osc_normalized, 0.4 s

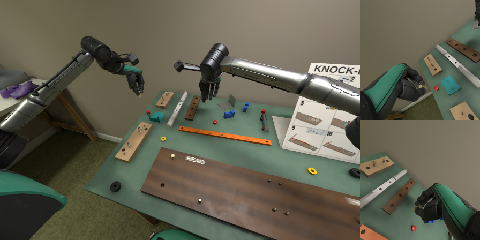R 617 85 113, 1 0 -100, 99 14 1, 3, tips 15 38 124, 21 54 125, 4 58 125, -12 51 122, -28 54 109. L 558 363 141, 0 0 -100, -100 1 0, 5, tips 15 -37 124, 21 -56 125, 4 -57 125, -12 -51 121, -28 -53 109. Base. Head 18 36. Camera 145 27 434, 68 25 -69, 31 -95 -4

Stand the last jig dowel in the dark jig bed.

[-0.089, -0.146, 0.066, 0.000, -0.002, -0.075, 1.00, 0.000, 0.000, 0.000, 0.000, 0.002, -0.007, 0.000, 0.000, 0.000, 0.000, 0.000, 0.000, 0.000, 0.000, 0.000, 0.000, 0.000, 0.000, 0.000, 0.000, 0.000, 0.99, 0.000, 0.000, 0.000, 0.000, 0.000, 0.000, 0.000, 0.000, 0.000, 0.000, 0.000, 0.000, 0.000, 0.000, 0.000, 0.000, 0.000, 0.000, 0.000, 0.000]
